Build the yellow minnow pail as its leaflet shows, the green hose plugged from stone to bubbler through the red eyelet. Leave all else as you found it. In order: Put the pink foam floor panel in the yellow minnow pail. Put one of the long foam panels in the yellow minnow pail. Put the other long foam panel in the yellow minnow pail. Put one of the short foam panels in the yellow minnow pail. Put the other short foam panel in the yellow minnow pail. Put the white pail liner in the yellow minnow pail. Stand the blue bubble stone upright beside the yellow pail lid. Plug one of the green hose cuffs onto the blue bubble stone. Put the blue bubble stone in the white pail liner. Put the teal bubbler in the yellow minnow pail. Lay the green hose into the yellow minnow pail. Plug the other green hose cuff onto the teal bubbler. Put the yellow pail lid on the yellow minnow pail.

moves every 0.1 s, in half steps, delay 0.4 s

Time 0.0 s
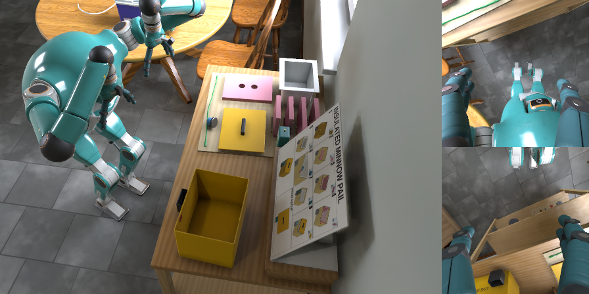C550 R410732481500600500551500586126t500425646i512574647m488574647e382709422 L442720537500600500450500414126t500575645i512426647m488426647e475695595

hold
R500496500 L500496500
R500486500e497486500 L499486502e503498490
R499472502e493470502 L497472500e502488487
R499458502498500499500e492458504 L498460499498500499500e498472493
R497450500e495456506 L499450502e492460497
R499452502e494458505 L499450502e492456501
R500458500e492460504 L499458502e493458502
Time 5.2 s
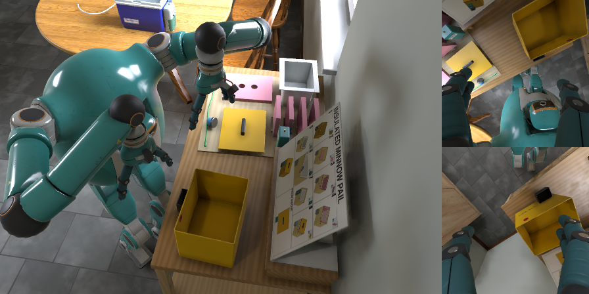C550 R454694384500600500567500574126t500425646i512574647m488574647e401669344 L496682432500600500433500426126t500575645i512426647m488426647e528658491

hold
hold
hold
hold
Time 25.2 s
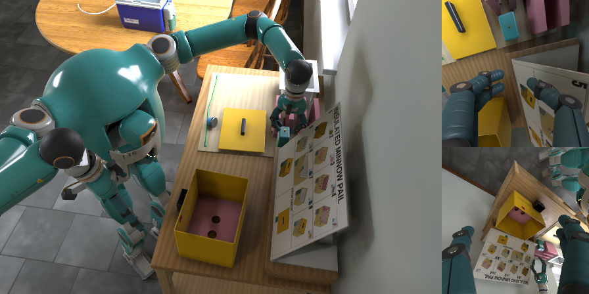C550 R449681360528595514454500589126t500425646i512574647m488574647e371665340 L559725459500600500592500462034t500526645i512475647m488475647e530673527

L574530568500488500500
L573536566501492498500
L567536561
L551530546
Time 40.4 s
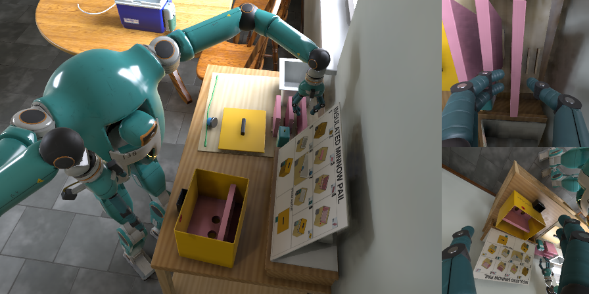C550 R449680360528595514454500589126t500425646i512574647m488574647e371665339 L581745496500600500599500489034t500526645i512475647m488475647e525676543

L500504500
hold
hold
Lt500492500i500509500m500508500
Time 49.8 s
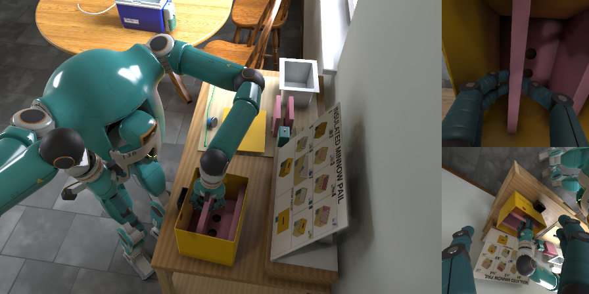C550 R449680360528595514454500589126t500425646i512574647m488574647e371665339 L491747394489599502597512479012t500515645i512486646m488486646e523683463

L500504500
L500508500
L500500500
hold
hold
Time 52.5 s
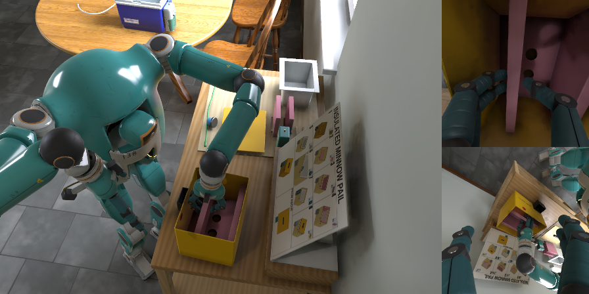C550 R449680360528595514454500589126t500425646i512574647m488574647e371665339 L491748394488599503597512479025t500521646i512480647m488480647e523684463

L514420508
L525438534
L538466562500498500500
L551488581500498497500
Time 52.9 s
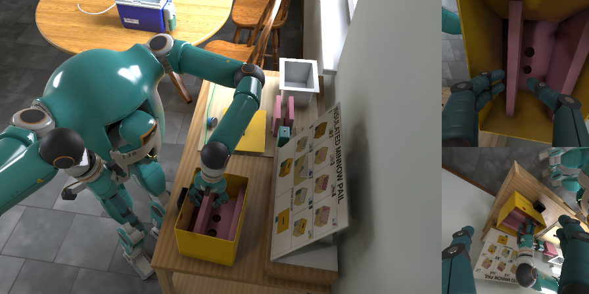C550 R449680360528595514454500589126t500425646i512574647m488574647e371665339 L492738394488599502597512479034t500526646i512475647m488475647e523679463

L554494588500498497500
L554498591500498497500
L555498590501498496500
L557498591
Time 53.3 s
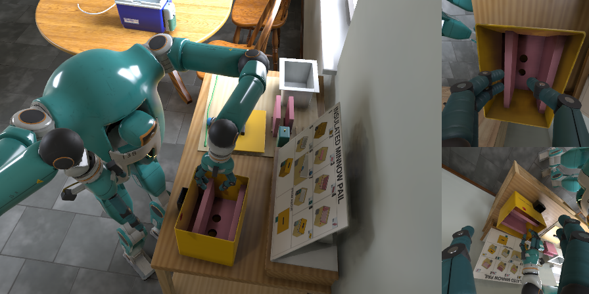C550 R449681360528595514454500589126t500425646i512574647m488574647e371665339 L498726403489599502597511480034t500526646i512475647m488475647e526673471

L557498591501498498500
L557498591500496497500
L557498591501496496500
L557498591
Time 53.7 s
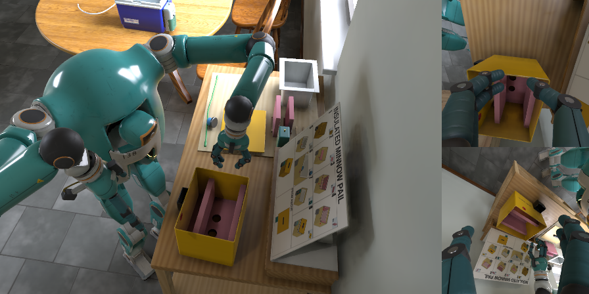C550 R449680360528595514454500589126t500425646i512574647m488574647e371665339 L510726423492600501598508481034t500526646i512475647m488475647e532672492

L557498591500498497500
L557496591500498497500e473484592
L557496591501496496500e468482586
L555496590
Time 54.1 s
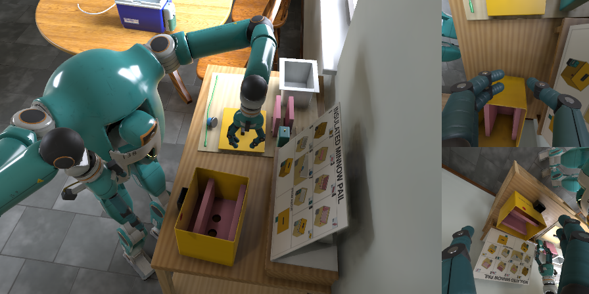C550 R449680360528595514454500589126t500425646i512574647m488574647e371665339 L522725443494600501598506484034t500526646i512475647m488475647e533671514

L555498590501498496500
L556500588501498496500
L558504586
L560508583500498497500
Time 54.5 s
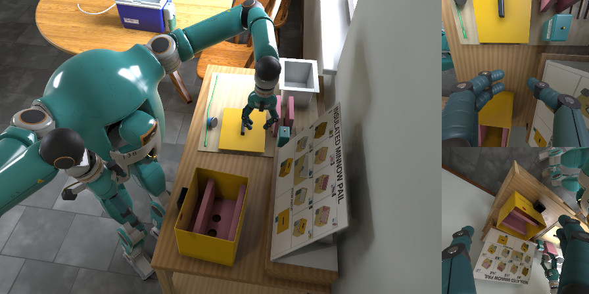C550 R449681360528595514454500589126t500425646i512574647m488574647e371665339 L534725462496600500599503486034t500526646i512475647m488475647e527668534

L562514580500498497500
L565522577
L567530574501498498500
L566536568
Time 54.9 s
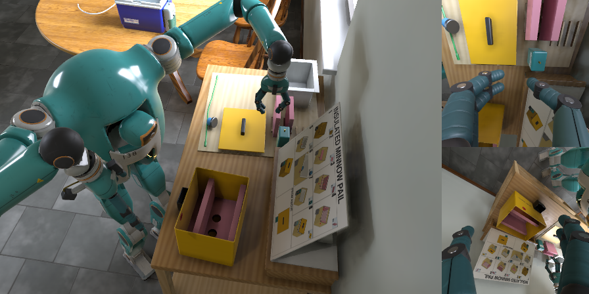C550 R449680360528595514454500589126t500425646i512574647m488574647e371665339 L547725481498600500599502487034t500526646i512475647m488475647e519666549

L563538563
L552532547
L537522531
L520512517
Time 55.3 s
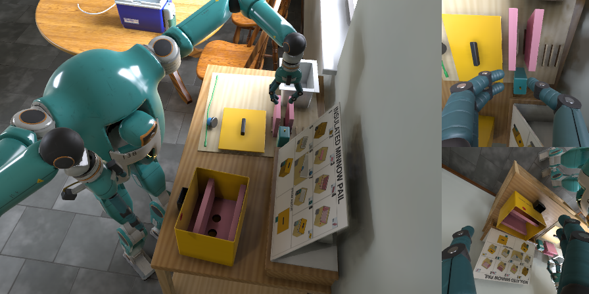C550 R449680360528595514454500589126t500425646i512574647m488574647e371665339 L561730498499600500599501488034t500526646i512475647m488475647e514665555

L507504508
hold
hold
L500514500
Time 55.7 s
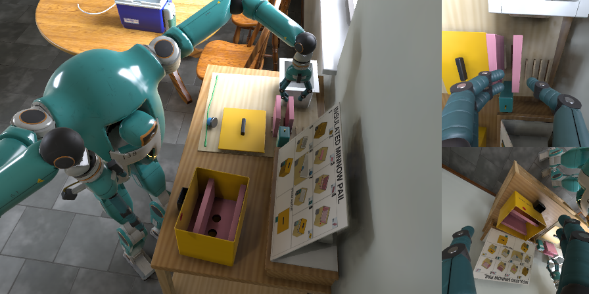C550 R449680360528595514454500589126t500425646i512574647m488574647e371665339 L571736507499600500599501488034t500526646i512475647m488475647e514667555

L499530502
L496544502
L496548502
L496542502500498500500
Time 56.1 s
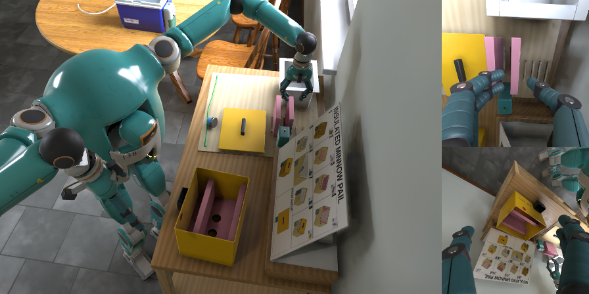C550 R449680360528595514454500589126t500425646i512574647m488574647e371665339 L571737508500600500599500488034t500526646i512475647m488475647e514667555

L497534500
L500528500
L502524501
L500514503
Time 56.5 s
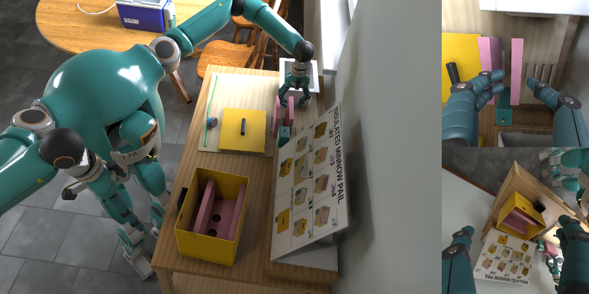C550 R449680360528595514454500589126t500425646i512574647m488574647e371665339 L570746508500600500599500489034t500526646i512475647m488475647e515668555

hold
hold
Lt500495500i500505500m500505500
Lt500487500i500512500m500513500
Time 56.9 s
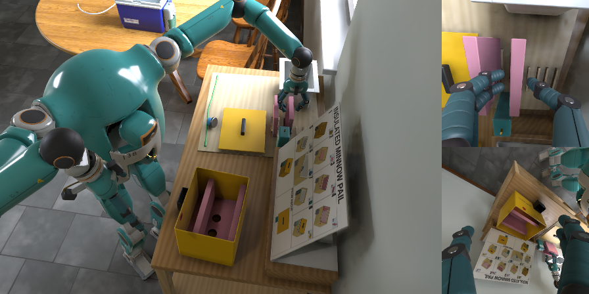C550 R449680360528595514454500589126t500425646i512574647m488574647e371665339 L570752508500600500599500489034t500526646i512475647m488475647e516670554

Li500512500
Lt500496499i500504499m500504499
Lt500489495i500509496m500509496
Lt500485493i500511495m500512495
Lt500483493i500513496m500513495
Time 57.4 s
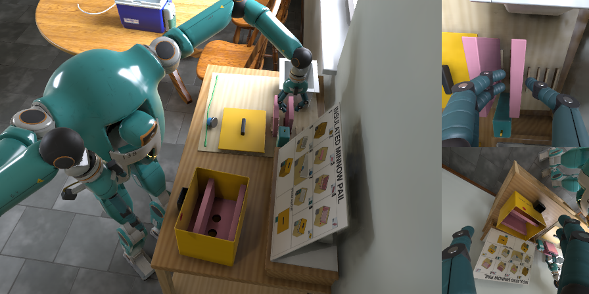C550 R449680360528595514454500589126t500425646i512574647m488574647e371665339 L570752509500600500599500489026t500522646i512479647m488479647e516670554

Lt500479490i500517494m500517493
Lt500478489i500517493m500518493
hold
Lt500479490m500517493
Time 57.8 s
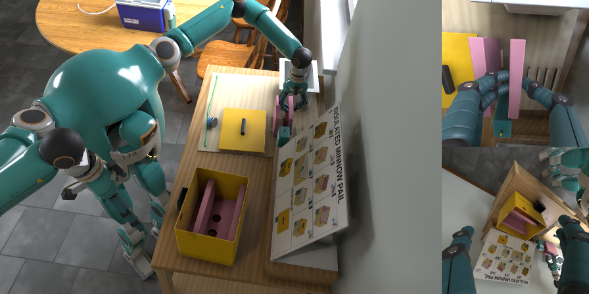C550 R449680360528595514454500589126t500425646i512574647m488574647e371665339 L570752509500600500599500489013t500515645i512485646m488485646e516670554

L500496500t500480490i500516493m500516493
L501480498
L501456498
L501426498
L500404497
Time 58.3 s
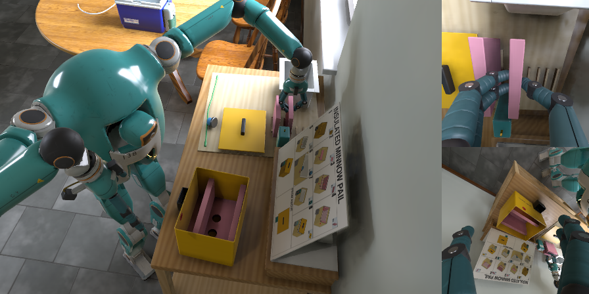C550 R449680360528595514454500589126t500425646i512574647m488574647e371665339 L570752509500600500599500489012t500515645i512486646m488486646e516670554

L498392499
L497392498
L479412481
L456434462
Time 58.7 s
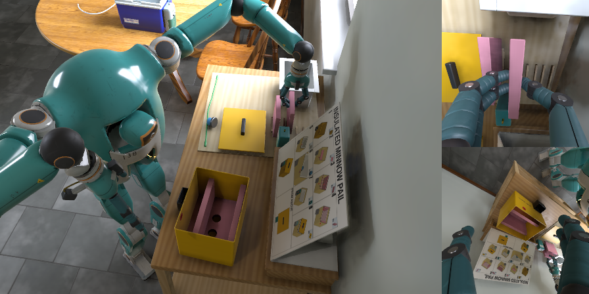C550 R449680360528595514454500589126t500425646i512574647m488574647e371665339 L570743508500600500599500489012t500515645i512486646m488486646e514668555

L436454446
L422468434
L421476425500502500500
L425478420499504502500e518496476
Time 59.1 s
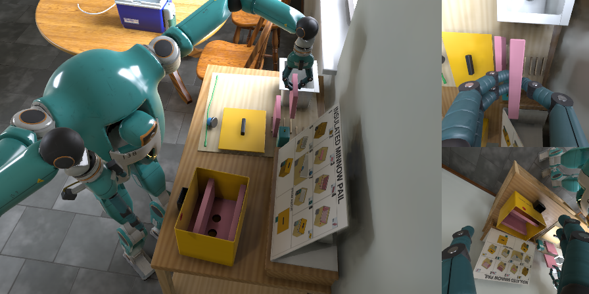C550 R449680360528595514454500589126t500425646i512574647m488574647e371665339 L569721506500600500599500489012t500515645i512486646m488486646e512664556

L431480415499506502500e528496463
L438482410499508502500
L444490402500510503500
L451486400500512500500t500481491m500516494
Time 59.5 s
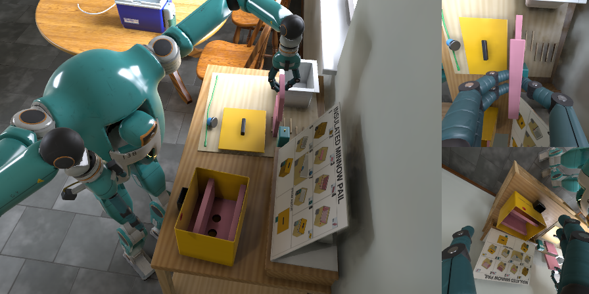C550 R449680360528595514454500589126t500425646i512574647m488574647e371665339 L553713493501600500599499489012t500515645i512486646m488486646e513663555

L453486397500514500500
L453488399499514502500e537498408
L452490398499514502500e530494405
L452490398500514500500
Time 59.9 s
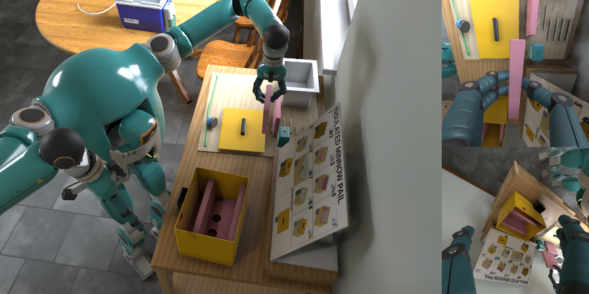C550 R449681360528595514454500589126t500425646i512574647m488574647e371665340 L540709473500600500599500483012t500515644i512486646m488486646e521664544

L452484398498514499500
L451490400500512500500
L451490400499512502500
L452490398497514500500
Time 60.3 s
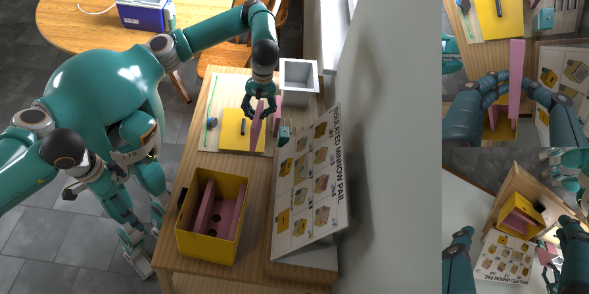C550 R449681360527595514454500589126t500425646i512574647m488574647e371665339 L529707451500600500596500473012t500515645i512486646m488486646e529664524

L453490399498514499500
L452488401500514500500
L451488400500514500500
L454490402498514499500
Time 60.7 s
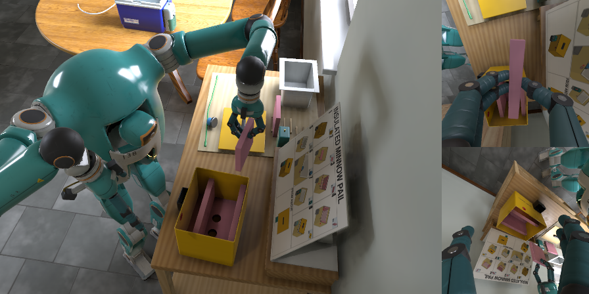C550 R449680360528595514454500589126t500425646i512574647m488574647e371665339 L519704429500600501593500464012t500515645i512486646m488486646e531663501

L461498415497510500500
L471508433497508500500
L481518455
L491524473
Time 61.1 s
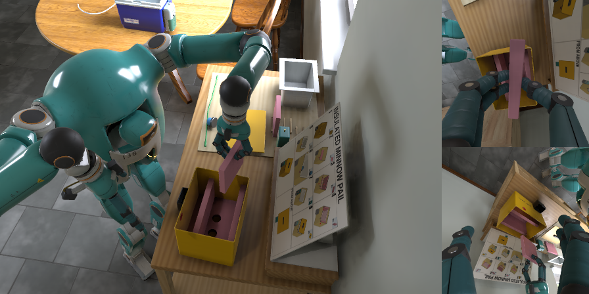C550 R449680360528595514454500589126t500425646i512574647m488574647e371665339 L509701407500600501589501454012t500515645i512486646m488486646e526661477

L497518488
hold
hold
hold
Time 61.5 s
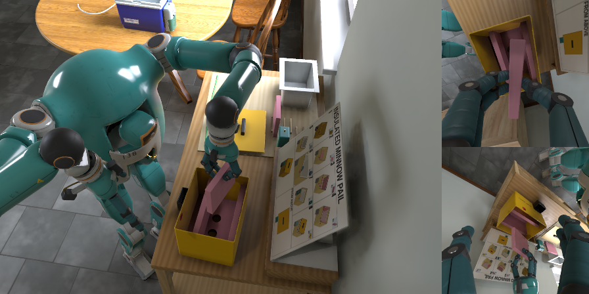C550 R449680360528595514454500589126t500425646i512574647m488574647e371665339 L502703392500600500586500448012t500515645i512486646m488486646e519662463

L500512500495502504500
L501522498490504507500
L503528500487504510500
L500530500487502510500
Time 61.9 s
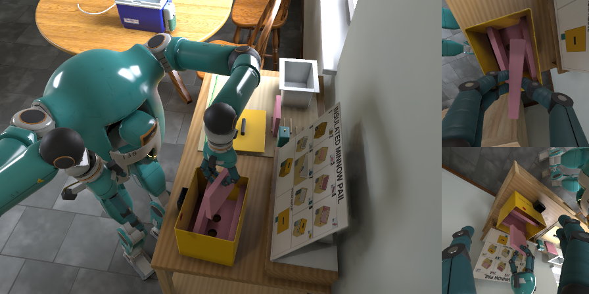C550 R449680360528595514454500589126t500425646i512574647m488574647e371665339 L501705391500600500586500449012t500515645i512486646m488486646e518663462

L500536500487502510500
L500542500488504509500
L500558500
L500574500
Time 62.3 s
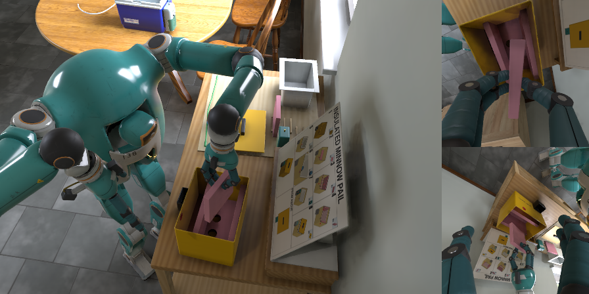C550 R449680360528595514454500589126t500425646i512574647m488574647e371665339 L502709390495600493585500447012t500515645i512486646m488486646e522666465

L500582500
L499584502
L499584502
L502582501e502536504
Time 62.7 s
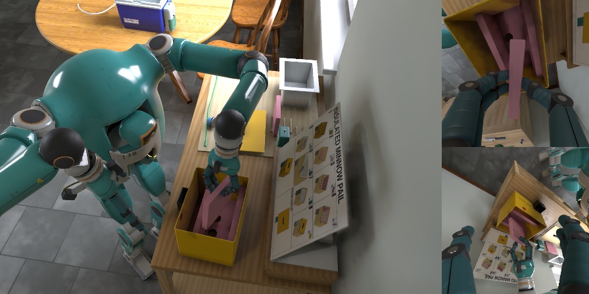C550 R449680360528595514454500589126t500425646i512574647m488574647e371665339 L501718390490598486584501445012t500515645i512486646m488486646e526673469

L502572501
L500560500498502499500
L498548499500506500500
L500534503500510500500
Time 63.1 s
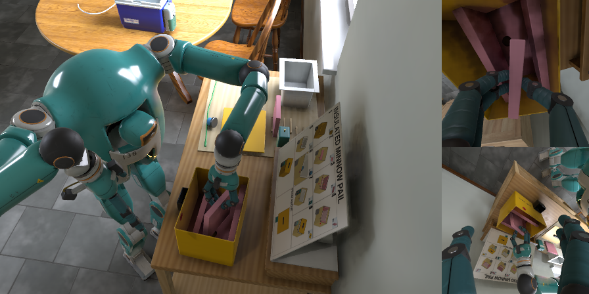C550 R449680360528595514454500589126t500425646i512574647m488574647e371665339 L501737390490599486584501445012t500515645i512486646m488486646e527683470

L502530507503514500500
L500512503500516500500
L499514504502516501500t500480490m500516493
L496512505503516500500
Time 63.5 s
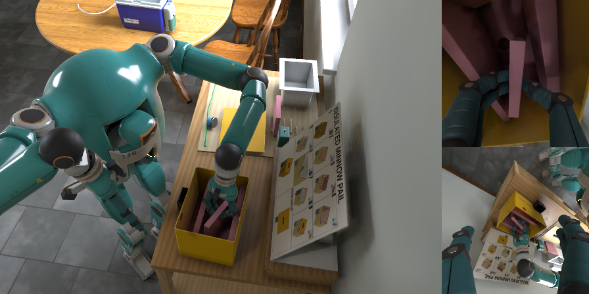C550 R449680360528595514454500589126t500425646i512574647m488574647e371665340 L501748389489598485582500443012t500515644i512486645m488486646e527688470

L498512503503516500500t500479490i500518493
L498512503501516498500
L498512503500518500500i500519492m500517492
L498512503502518501500
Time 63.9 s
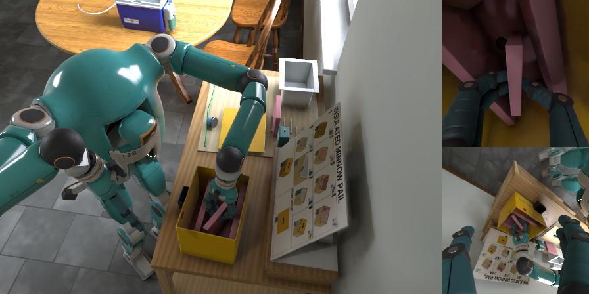C550 R449681360528595514454500589126t500425646i512574647m488574647e371665340 L501750390487598486576501435012t500515644i512485645m488486646e527690470

L498512503503518500500
L495512504503518500500
L495510504502518501500
L496510502500518500500
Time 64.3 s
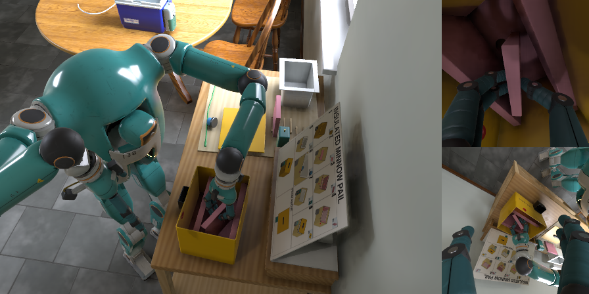C550 R449681360528595514454500589126t500425646i512574647m488574647e371665340 L500750390487598488568500427012t500514644i512484646m488486646e527690469

L496512502501516498500
L496512502503516500500
L495512504502518501500
L495512504502518501500i500521492m500517493
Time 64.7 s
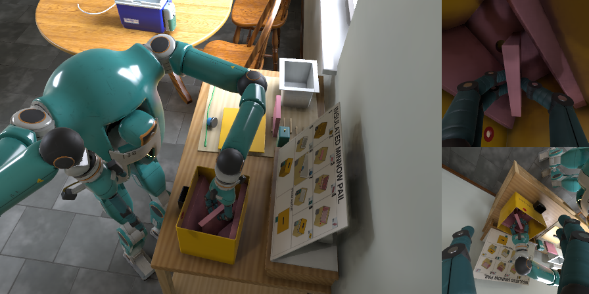C550 R449681360528595514454500589126t500425646i512574647m488574647e371665340 L499750390485598490559501419012t500514644i512484646m488486646e526690469

L495512504503518500500
L495512504503518500500
L493512502502518501500
L493512502502518501500
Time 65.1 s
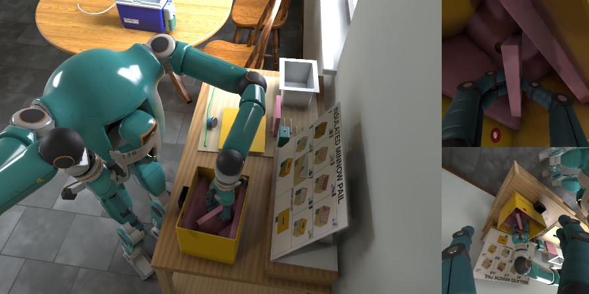C550 R449680360528595514454500589126t500425646i512574647m488574647e371665340 L499750390484598491550500413012t500514644i512484646m488486646e526690468

L493512502502518501500
L493510502503518500500t500481491i500523490
L495510504503518500500
L495512504502518501500
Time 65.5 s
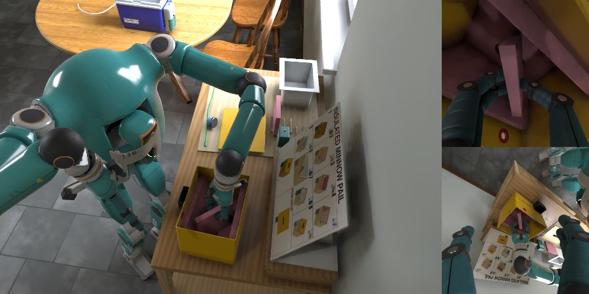C550 R449680360528595514454500589126t500425646i512574647m488574647e371665340 L498750391484598493539500408012t500513643i512483646m488486646e526691467

L495510504502518501500
L493510502503518500500
L493510502503518500500
L493510502502518501500
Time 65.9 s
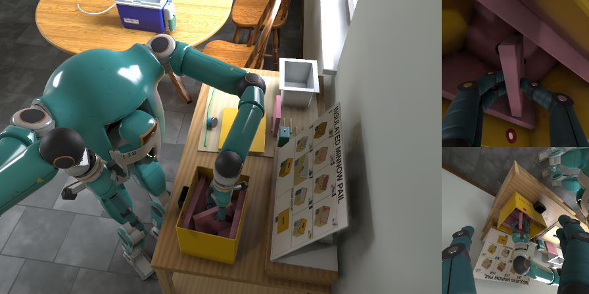C550 R449680360528595514454500589126t500425646i512574647m488574647e371665340 L497750391483598496528500404012t500513643i512483646m488486646e525691466

L492510504502518501500t500482492m500518492
L492510504503518500500
L492510504503518500500
L494510505502520501500
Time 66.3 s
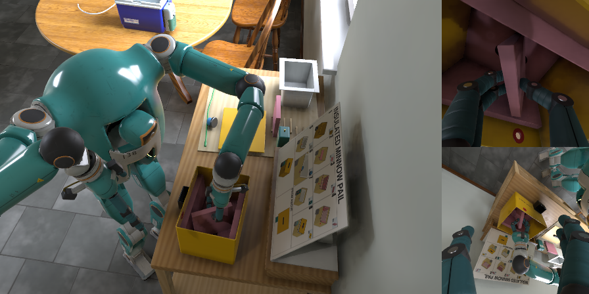C550 R449680360528595514454500589126t500425646i512574647m488574647e371665340 L497750391483598497517500401012t500513643i512483647m488485646e525691465

L495512506502520501500
L495512506503518500500
L494510505503518500500
L494510505502518501500
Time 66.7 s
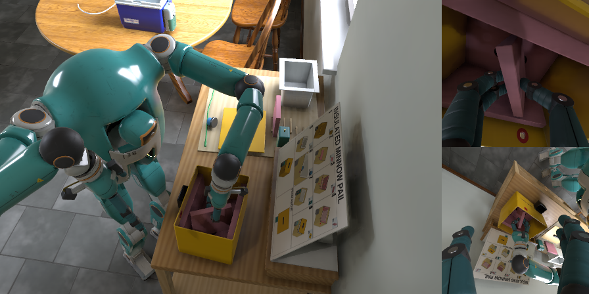C550 R449680360528595514454500589126t500425646i512574647m488574647e371665340 L496750391483598499506500400012t500513643i512483647m488486646e524691464

L495510506500518500500i500523489m500516493
L495510506501518498500
L495510504503518500500
L496510499502518501500
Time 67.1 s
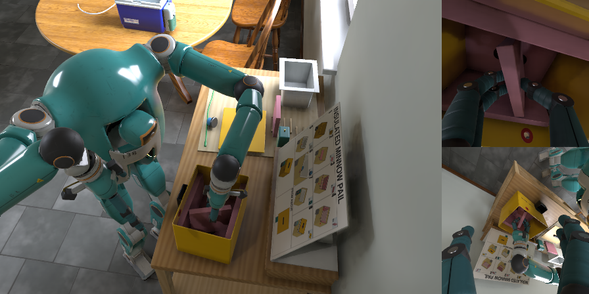C550 R449680360528595514454500589126t500425646i512574647m488574647e371665340 L495750392483598502494501400012t500514644i512483646m488487646e523691463

L493510492499514502500
L492510484496512502500m500514494
L491508473493508502500
L489508464492504501500
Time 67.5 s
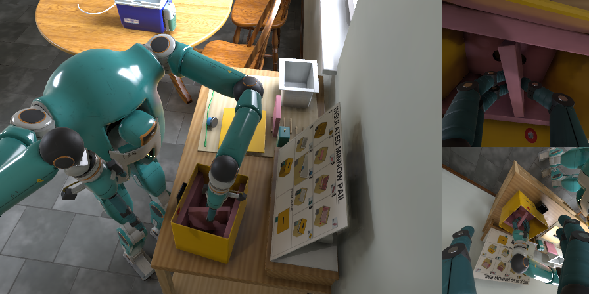C550 R449680360528595514454500589126t500425646i512574647m488574647e371665340 L495750392483599503482500402012t500515644i512484646m488487645e523691462

L489510459492502501500
L489510459490502503500t500477489i500519492m500512496
L493512470i500517494m500510497
L496516482494500501500
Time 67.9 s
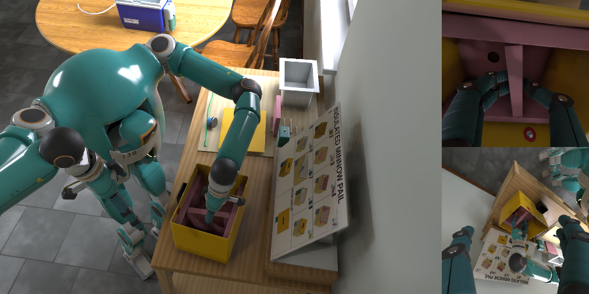C550 R449680360528595514454500589126t500425646i512574647m488574647e371665340 L494750389482598502475497403012t500516645i512485645m488488645e521691460

hold
hold
Lt500474487i500515496m500514495
hold
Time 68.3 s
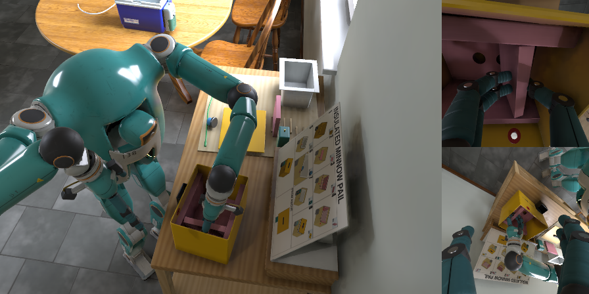C550 R449680360528595514454500589126t500425646i512574647m488574647e371665340 L492751381481598497474492404013t500519646i512488643m488489644e518692456

hold
L501508498
L502500501
L502496501498500503500
L502494501495500504500
L502494501493502502500i500516493m500515494
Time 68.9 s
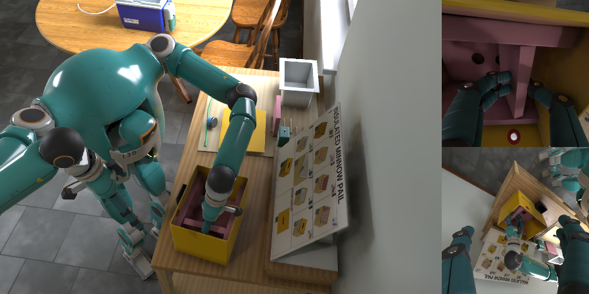C550 R449680360528595514454500589126t500425646i512574647m488574647e371665340 L492751380482598496474491404013t500519646i512487644m488489644e518692456

L500494500492502501500
L500496500492500504500t500479490i500520491m500518492
L500498503492500504500
L500500503492502504500
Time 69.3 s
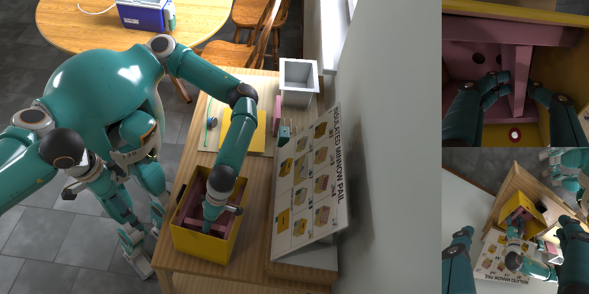C550 R449680360528595514454500589126t500425646i512574647m488574647e371665339 L492750381481598495474490404013t500517645i512486645m488488645e519692457

L500500500493502502500
L500500500493502502500
L500500500493502502500
L502500501493500502500
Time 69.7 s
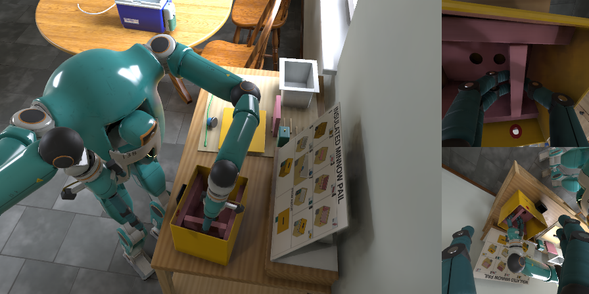C550 R449680360528595514454500589126t500425646i512574647m488574647e371665340 L492749381479597489474484405012t500516645i512486646m488487646e521693460

L502500501493500502500
Lt500480491
hold
hold
